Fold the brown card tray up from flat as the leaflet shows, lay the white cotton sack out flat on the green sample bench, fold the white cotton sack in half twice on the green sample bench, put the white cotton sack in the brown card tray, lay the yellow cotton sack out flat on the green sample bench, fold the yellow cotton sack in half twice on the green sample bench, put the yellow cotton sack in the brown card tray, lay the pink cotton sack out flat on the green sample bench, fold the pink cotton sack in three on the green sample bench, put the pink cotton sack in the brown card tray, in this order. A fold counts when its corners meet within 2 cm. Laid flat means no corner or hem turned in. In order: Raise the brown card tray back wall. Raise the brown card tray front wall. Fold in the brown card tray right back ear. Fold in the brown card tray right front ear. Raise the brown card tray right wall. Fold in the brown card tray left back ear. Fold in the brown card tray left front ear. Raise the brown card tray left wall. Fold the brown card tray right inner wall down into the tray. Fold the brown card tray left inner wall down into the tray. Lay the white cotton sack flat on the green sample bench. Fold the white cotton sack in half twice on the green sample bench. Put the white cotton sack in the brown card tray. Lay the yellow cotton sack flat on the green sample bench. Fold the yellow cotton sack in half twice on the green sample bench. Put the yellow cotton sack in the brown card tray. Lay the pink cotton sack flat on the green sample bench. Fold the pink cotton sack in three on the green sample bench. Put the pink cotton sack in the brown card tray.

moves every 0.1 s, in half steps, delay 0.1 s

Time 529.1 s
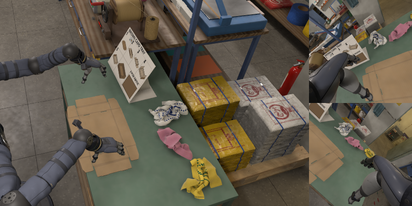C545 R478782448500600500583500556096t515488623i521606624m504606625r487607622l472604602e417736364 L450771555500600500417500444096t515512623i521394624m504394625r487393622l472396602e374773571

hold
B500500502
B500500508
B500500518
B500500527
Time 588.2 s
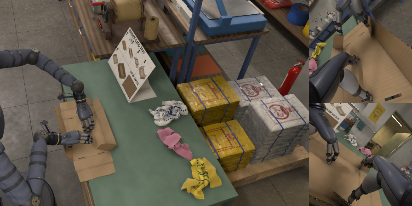C545 R438836500539591516584458534096t516489623i521606624m504606625r488607622l472605602e404813403 L435851543503600498456503590096t515512622i521394624m504394625r487393622l472396602e359786606

R538480492 Lm501507501
R540470491t499498499
R533462490t499499500
R524450490t499500500
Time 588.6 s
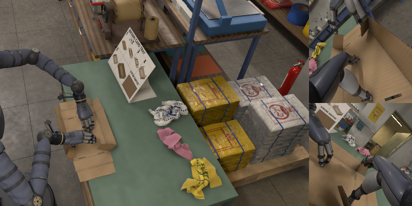C545 R444832498538591516584458534096t516488623i521606624m504606625r488607622l472605602e407809402 L435851543502600498456503590096t515513622i521394624m504394625r487393622l472396602e359786606

R516444492
R511452495 Lm501506502
R509468495
R506484499
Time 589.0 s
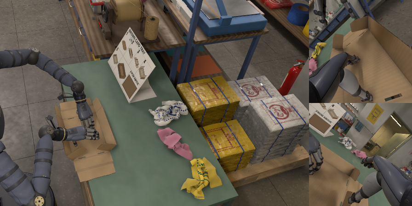C545 R447821496538591516584458535096t515488623i521606624m504606625r488607622l472605602e411805400 L435851543502600498456503590096t515513622i521394624m504394625r487393622l472396602e359786606

Lm501506503
R504502503
hold
hold
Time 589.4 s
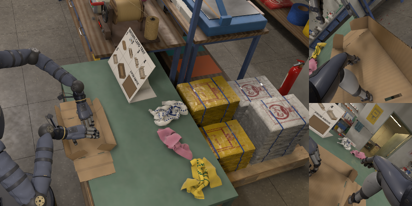C545 R448818496539591516584458534096t515488623i521606624m504606625r488607622l472605602e412804400 L435851543503600498456503590096t515512622i521394624m504394625r487393622l472396602e359786606

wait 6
Lm502506501
hold
hold
hold
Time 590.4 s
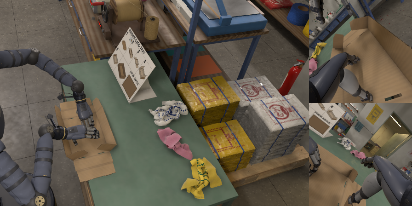C545 R448819496539591516584458534096t515488623i521606624m504606625r488607622l472605602e412804400 L435851543502600498456503590096t515512622i521394624m504393625r487393622l472396602e359786606

hold
hold
hold
Lt501496500m501507502
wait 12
Lm501508503
R504502500498498501500
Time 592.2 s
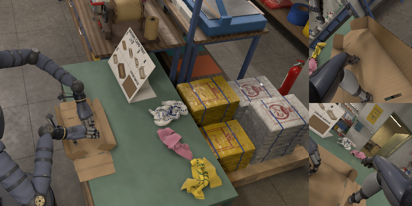C545 R448819496539591516584458534096t515488623i521606624m504606625r488607622l472605602e412804400 L435851543503600498456503590096t515512622i521394624m504393625r487393622l472396602e359786606

R505506493497488504500e506474472
R507508483495474507500
R510510470490458512500 Lt502496501
R509512464489448514500 Lm501509502
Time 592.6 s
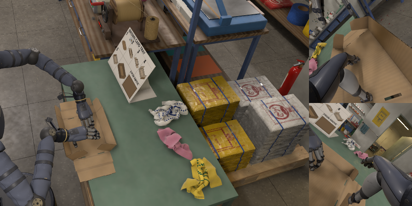C545 R448820493533593518580463547096t515488623i521606624m504606625r488607622l472605602e412799395 L434851543503600497456504590096t515512622i521394624m504393626r487393622l472396602e359786606

R510512461488444515500
R510512461488444515500
R510512463491446513500 Lm501508501
R509512464494448510500
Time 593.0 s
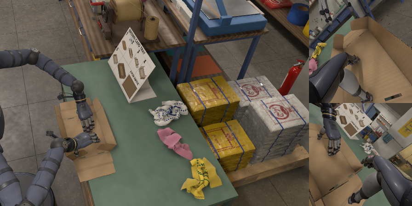C545 R448822484515597518557476579096t515488623i521606624m504606625r488607622l472605602e411780379 L435851543503600497456504590096t515513622i521394624m504394626r487393622l472396602e359786606

R505510466496452506500e494442476
R503508467502454504500e493456481
R501508466504456503500e488478486
R500512464503454501500
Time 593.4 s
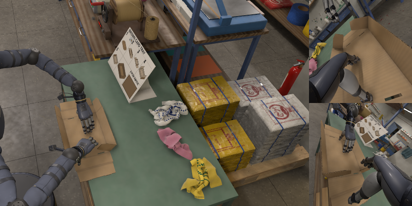C545 R448824477505598521526479594096t515488623i521606624m504606625r488607622l472605602e409768374 L435851543502600498456503590096t515513622i521394624m504393625r487393622l472396602e359786606

R500512464503452501500
R499512462503448501500
R496514462505444502500
R500518460516454505500
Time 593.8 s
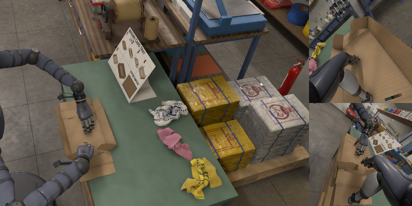C545 R446826468497597523490477597096t515488623i521606624m504606625r488607622l472605602e408768373 L435851543502600498456503590096t515513622i521394624m504393625r487393622l472396602e359786606

R505522461531470509500 Lm501509503
R511528465544484511500
R515532468551494517500
R513538473548500516500e490562516 Lt502496501
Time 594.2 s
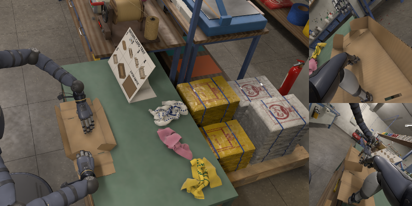C545 R447831460485587546474452584096t515488623i521606624m504606625r488607622l472605602e407773373 L435851543503600498456503590096t515512622i521394624m504393625r487393622l472396602e359786606

R511546481542502512500e488576524
R505556493527500509500e488578533
R499564507510500506500e489570535
R494560519e489556531
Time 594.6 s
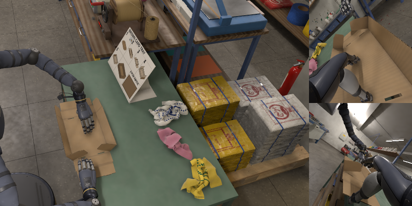C545 R448840457479570568479429567096t515488623i521606624m504606625r488607622l472605602e405788378 L435851543503600497456504590096t515513622i521394624m504394626r487393622l472396602e359786606

R491546527e489544523 Lm500508502
R491524531e488532515
R490504534e486524507
R491480531e489506497 Lt503496501m501508501
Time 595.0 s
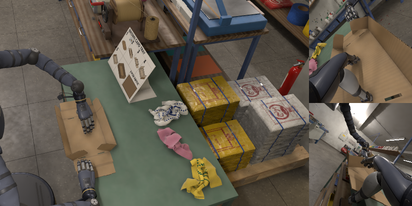C545 R445848463478571567480429568096t515488623i521606624m504606625r488607622l472605602e402798384 L435851543503600497456504590096t515513622i521394624m504394626r487393622l472396602e359786606

R495460521
R497448517
R497444520t500503501e493488486
R494442523e492494488
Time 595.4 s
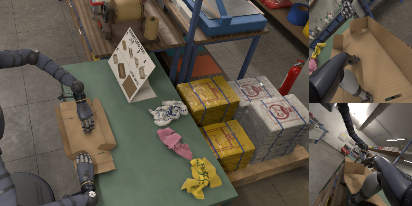C545 R444838467479571567480430568096t515485622i521606624m504606625r488607622l472605602e400797382 L435851543503600498456503590096t515513622i521394624m504394625r487393622l472396602e359786606

R492444529t500504501e497490490
R491450536e503486492 Lm501507502
R487454540t500504501
R485460546t500503501
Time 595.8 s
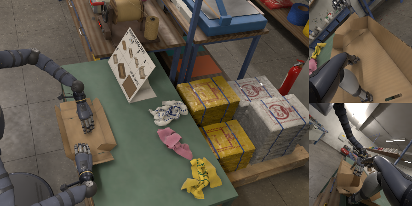C545 R441827473478571567480430568096t515488622i521606624m504606625r488607622l472605602e400794379 L435851543503600498456503590096t515513622i521394624m504394625r487393622l472396602e359786606

R483464551 Lm501507503
R481472555t500504500
R480480557t500505501
R484488548
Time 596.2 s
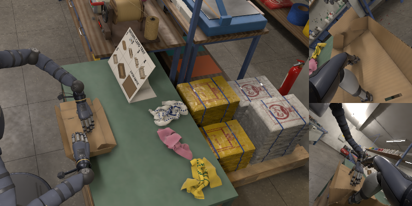C545 R437819484478571567480430568096t515489622i521606624m504606625r488607622l472605602e401794380 L435851543503600497456503590096t516513622i521394624m504394626r487393622l472396602e359786606

R491494531t501504501
R504500500
R518504469e495486487 Lt503496501
R526510446e492480479
